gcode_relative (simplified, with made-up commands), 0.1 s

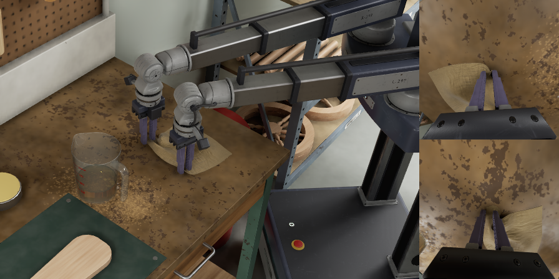R 780 160 13, -3 -1 -100, -88 -47 3, 16. L 693 282 13, -3 -3 -100, 88 47 -4, 14. Camera 949 1610 1287, -17 -74 -65, -98 15 9

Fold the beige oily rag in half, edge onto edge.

T1 G91 G1 X-0.2 Y-1.0 Z0.2 A0.1 B-0.1 C0.1 S8.4
T2 G91 G1 X0.0 Y-0.1 Z0.0 A0.3 B0.3 C0.0 S7.3
